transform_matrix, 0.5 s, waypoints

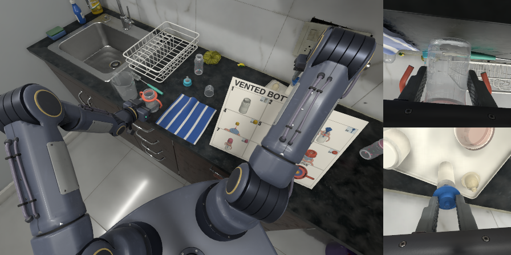R 413 -706 129, 19 -14 -97, 60 80 0, 24. L 604 -65 51, 55 -74 -38, 80 60 0, 56. Base. Head -23 59. Camera 36 -29 716, 47 -20 -86, -39 -92 0
right matrix: -0.777 0.600 0.192 0.413 0.582 0.800 -0.144 -0.706 -0.240 -0.001 -0.971 0.129; gripper: 0.024
left matrix: -0.224 0.803 0.552 0.604 0.301 0.596 -0.745 -0.065 -0.927 -0.001 -0.375 0.051; gripper: 0.056
base: 0.000 0.000 0.000
head: -0.398 1.029

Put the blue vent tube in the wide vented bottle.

right matrix: -0.789 0.582 0.195 0.421 0.565 0.813 -0.142 -0.695 -0.241 -0.001 -0.970 0.219; gripper: 0.017
left matrix: -0.226 0.804 0.551 0.603 0.303 0.595 -0.744 -0.065 -0.926 -0.001 -0.378 0.049; gripper: 0.046
head: -0.396 1.028
